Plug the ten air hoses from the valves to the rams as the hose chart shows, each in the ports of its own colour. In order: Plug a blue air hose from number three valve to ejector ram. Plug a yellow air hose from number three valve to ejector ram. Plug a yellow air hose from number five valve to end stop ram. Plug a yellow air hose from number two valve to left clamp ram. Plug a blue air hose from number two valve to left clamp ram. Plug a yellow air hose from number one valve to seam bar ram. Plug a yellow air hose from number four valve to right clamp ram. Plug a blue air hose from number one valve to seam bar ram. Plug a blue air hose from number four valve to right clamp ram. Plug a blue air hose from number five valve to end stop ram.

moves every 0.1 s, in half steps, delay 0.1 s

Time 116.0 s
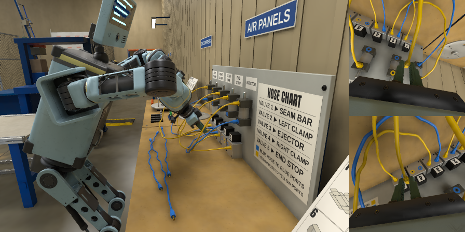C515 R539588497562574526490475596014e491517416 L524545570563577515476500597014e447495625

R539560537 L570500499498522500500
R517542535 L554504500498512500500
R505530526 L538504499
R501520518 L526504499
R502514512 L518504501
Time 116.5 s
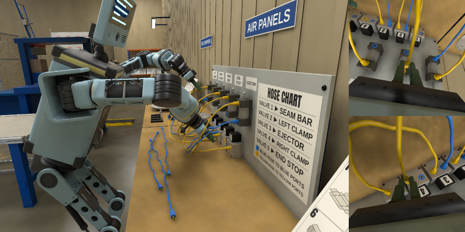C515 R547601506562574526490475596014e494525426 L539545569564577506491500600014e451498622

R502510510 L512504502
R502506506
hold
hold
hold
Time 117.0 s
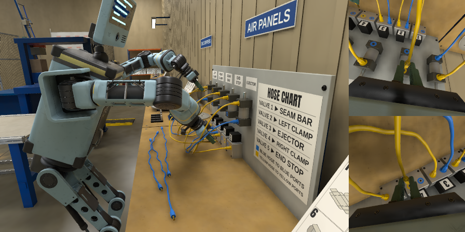C515 R547603508562574526491474596014e494527427 L541546569564577506491500600014e452498621

R512500502 L514500501
R526500505500498500500 L528500501
R532500505 L532502499500502500500
R530500503502498500500 L530500499
R524500503 L524500501
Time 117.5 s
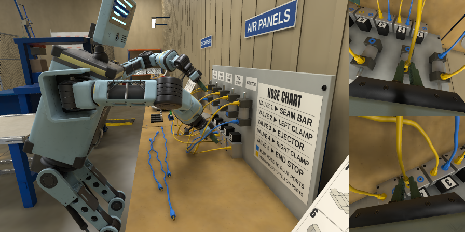C515 R553603508562574527490474596014e494527430 L547546570564577505491500600014e455499619

R518500503 L518500501
R516500503 L516500503
R516500501 L516500503
hold
R508500500 L508502500
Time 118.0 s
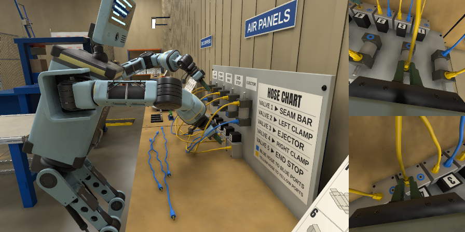C515 R556603509561574527490474596014e494528431 L551546570564577505491500600014e457500617

hold
hold
hold
R510500502 L510502500
R518500503 L518502501
R522500503 L520502501
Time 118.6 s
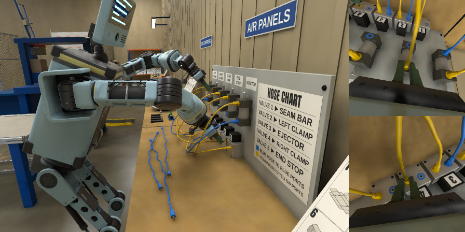C515 R558603509561574527489474596014e495528432 L552545570563577506491500600014e458500616

R522500503 L524502501
R524500503 L526502501
R522500503 L522502501
hold
R518500503
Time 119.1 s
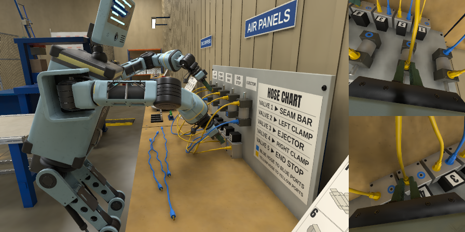C515 R559603509561575527490474596014e495528433 L553546570562578506491500600014e459500615

hold
hold
R508500502 L510502500
R500500500 L498502498
R498500500 L496502498
hold
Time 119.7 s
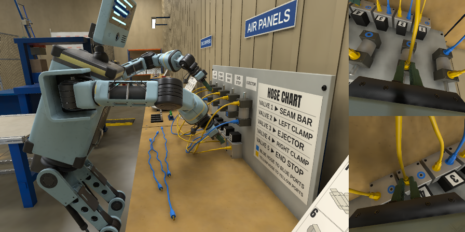C515 R559603509561574527489474596014e495528432 L553546570564577506491500600014e458500616

hold
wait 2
R498500500
R496500500
hold
hold
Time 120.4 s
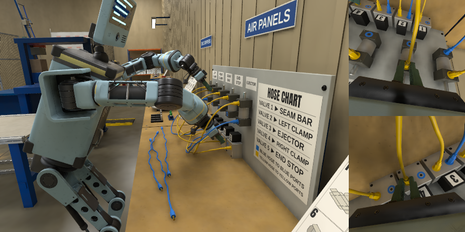C515 R559603509562574527489474596014e495528432 L553546570564576506491500600014e458500616

R498500500500500500514 L498500498500502500515
R498500500500500500511 L500500498500502500511
R498498500 L498498498
R496492496 L496494500
R483480483498504502500e499474484 L490486502500498502500
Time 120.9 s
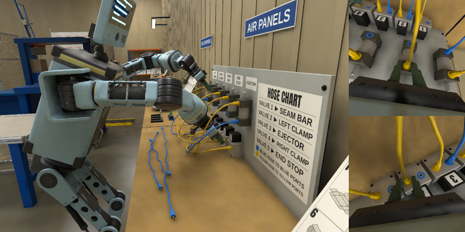C515 R559603509562574527489474596025e495528432 L553545570564576505492500600025e458500616

R467466469498506502500 L482478499500496502500e490482502
R454460444 L466468499500494500500e482472505
R447456426500504500500 L454460498500490500500
R436448438 L444464494500486500500
R427434465 L438470492502482500500
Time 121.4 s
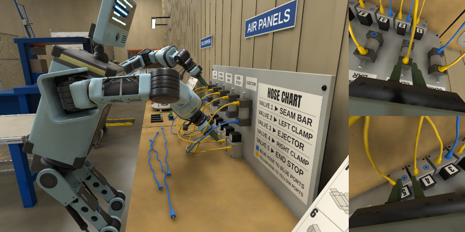C515 R546591495563574524493474596025e491518415 L543537569563577510484500599025e453494618

R423426485 L432480493500478500500
R422420491e477442469 L430486491500476500500
R422418495498502502500e477438481 L430496491500474500500e492486498
R424420495498506502500e478442489 L432506493500474502500e490480496
R422430489496518504500e484444505 L434522500500474502500e492482494
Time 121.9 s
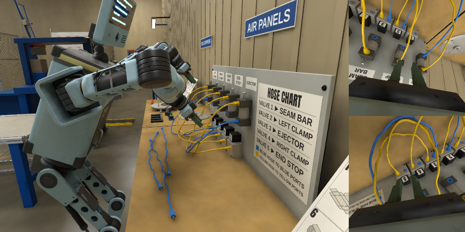C515 R525570492563575523495475597025e485503407 L524534567560577524463500593025e449488618

R421438485494530504500e489444522 L436528502500474500500e496488494
R425454481494536504500e493448534 L440540504500476502500
R433466477492538506500 L442544506500476502500
R445482472492538506500 L442548504500476500500
R453494468492538506500 L444550504502476500500
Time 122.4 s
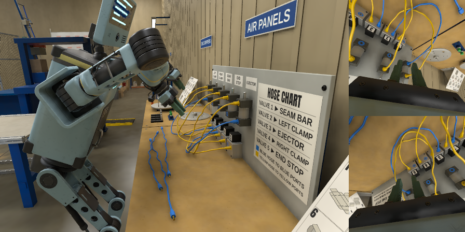C515 R506558486563577498526481595025e482491414 L508545568553576537443501582025e449488617

R461502467492540506500 L448552506500476502500
R465506465492540504500 L450554506500476502500
R469512463494538504500 L450554508500476500500e521510485
R471514461494538506500 L452556508500476500500e523514485
R474518459492538506500 L454556506500476500500e525518485
